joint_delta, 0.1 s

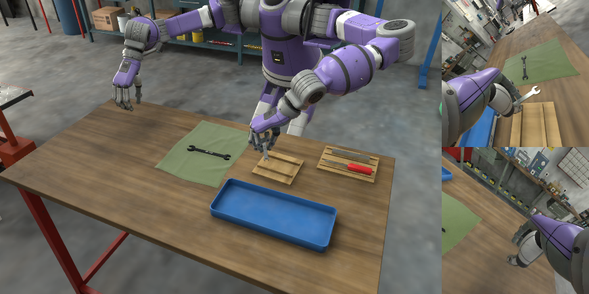R joints 99 48 -55 93 -121 77 -151, 624 -233 977, 0 0 -100, 99 14 0, 30, tips 15 24 124, 21 70 125, 4 69 125, -12 70 122. L joints 132 57 -113 95 116 -45 -35, 548 204 916, 0 1 -100, -50 87 1, 7, tips 16 -34 124, 23 -56 126, 6 -56 125, -10 -43 57. Torso joints 384. Base. Camera 1262 553 1510, -65 -46 -60, -55 84 -4

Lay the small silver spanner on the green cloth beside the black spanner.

R500500500500500500500499t500500500i500500500m500500500 L536476452554383571720493t501493497i499504499m499504498r500500500 B500500500
